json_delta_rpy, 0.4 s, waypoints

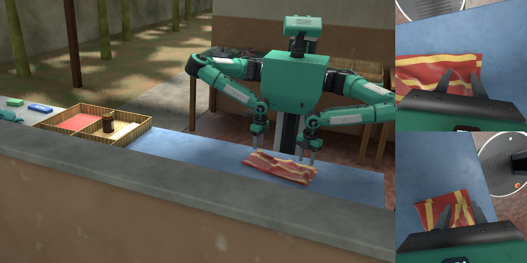R 409 -82 59, 0 -1 -100, -97 23 0, 45. L 460 166 53, 0 0 -100, 35 94 0, 45. Base. Camera 2111 305 903, -84 -35 -41, -40 92 2

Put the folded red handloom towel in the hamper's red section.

{"right": {"position": {"x": -0.1, "y": 16.6, "z": 10.6}, "rotation": {"roll": -0.1, "pitch": 0.1, "yaw": -10.9}}, "left": {"position": {"x": 35.9, "y": 6.6, "z": 14.6}, "rotation": {"roll": 0.4, "pitch": 0.0, "yaw": -25.3}}, "base": {"forward": 0.0, "left": -0.1, "turn_left": 0.0}}
